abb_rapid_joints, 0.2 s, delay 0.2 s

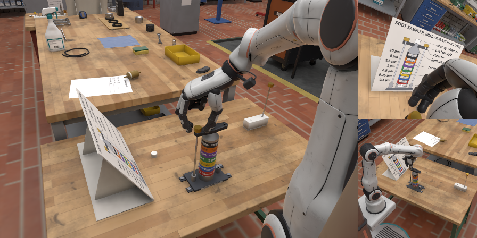R joints 18 1 116 22 73 -119, 514 -8 256, 0 0 -100, 50 87 0, 33, tips 21 39 177, 34 94 178, 9 94 178, -14 57 94, -30 56 84. Torso joints 505. Base. Camera -100 295 725, 78 -30 -55, -34 -94 3
MoveAbsJ [18.4,0.7,116.3,21.5,73.0,-118.9], vmax, fine, tool0;
g_MoveTo 33.0;
Set_thumb [21.3,39.5,176.9];
Set_index [33.8,93.8,177.9];
Set_middle [8.9,93.8,178.1];
Set_ring [-13.8,57.5,94.1];
Set_little [-30.4,55.8,84.4];
Set_torso [505.0];
Set_base [0.0,0.0,0.0];

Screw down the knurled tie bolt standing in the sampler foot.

MoveAbsJ [18.4,0.6,116.4,21.6,72.8,-118.7], vmax, fine, tool0;
g_MoveTo 24.6;
Set_thumb [21.3,45.5,176.9];
Set_index [33.8,88.8,177.9];
Set_middle [8.9,88.8,178.1];
Set_ring [-13.8,57.5,94.3];
Set_little [-29.7,55.7,83.9];
